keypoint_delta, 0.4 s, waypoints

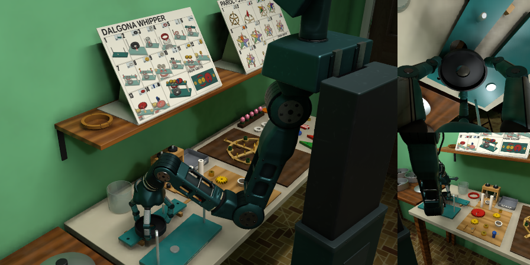R -147 844 1032, -1 100 1, 84 1 -55, 91, tips 0 -56 152, 45 26 152, -46 27 152. Base. Camera 1698, 0 45 89, 100 0 0

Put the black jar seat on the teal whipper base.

R542503482506502478495500520t500514499i483490497m519490497 B500500500
